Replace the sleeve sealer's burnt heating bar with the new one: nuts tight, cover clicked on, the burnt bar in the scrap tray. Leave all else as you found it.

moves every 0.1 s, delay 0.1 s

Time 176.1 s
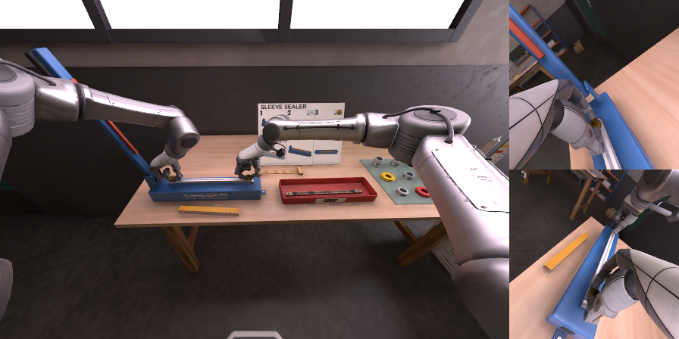C540 R495613375501600500400501502003t517537622i520565624m507547570r489545562e591540331 L420614371501600500600499496004t517464622i519435623m507453571r489455562e396517315 E500540

R502499499501534501500t502515494m500501498r500502499e510498496 L500498499501534500500t501485495
R502500499500532501500t502515494e517534498 L500498499501533500500t501485494r500498499
R502500499500538500500t502515494i502485492e510547501 L500498499500537500500t501485494
R502499500501548500500t502515494 L500498499500546500500t501485494
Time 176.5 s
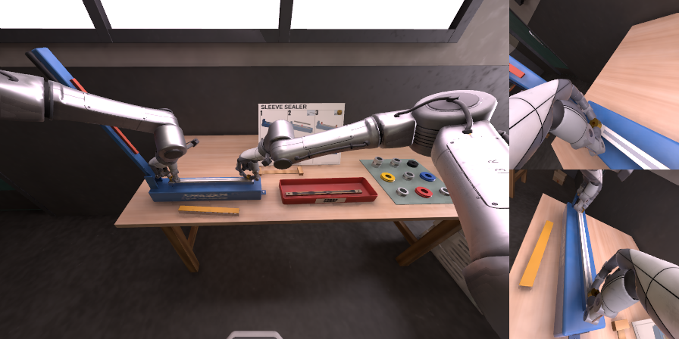C540 R496613374501600499414501551004t517537622i520565624m507548568r489547560e596537329 L420614371500600499585499447004t517464622i519435623m507452568r489454560e389513308 E500540

R502499500502552500500t502515494 L500498499501551499500t501485495e468499469
R502499499502551500500t501515494 L500498499501550499500t501485495
R502499499501545500500t501515494 L500498499500544499500t501485495
R503499499500538499500t501515494e467505510 L501498499500537499500t501485495
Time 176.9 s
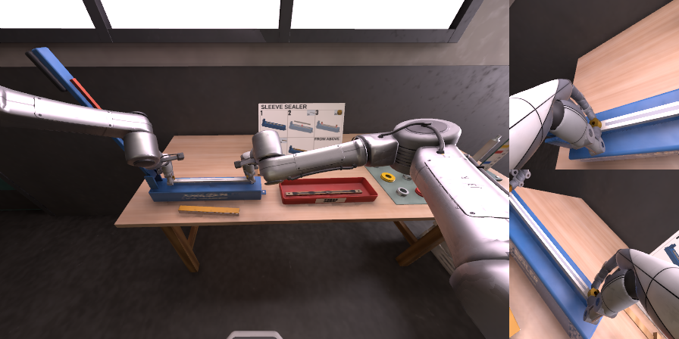C540 R496613374500600500478500598003t517537622i520566624m507548567r489547560e588551332 L420614371499600499520499402004t517463622i518435623m507452568r489453560e375513293 E500540

R503499499500530499500t502515494 L501498499500530498500t501486495e489504488
R503499499500522499500t501515494 L501498499500522498500t501486495
R503499499500514499500t502515494 L501498499501513498500t501486494
Rt502515494 L501498499501505499500t501486494i503515493
